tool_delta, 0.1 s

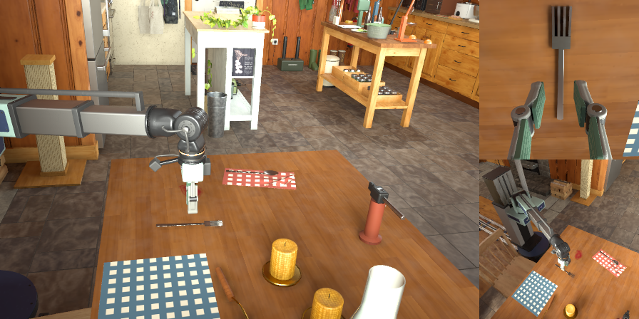R -96 592 963, 0 100 1, 19 1 -98, 33. Base. Camera 1418, 2 43 90, 100 -5 0

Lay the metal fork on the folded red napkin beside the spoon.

R494503504499499502500 B500500500
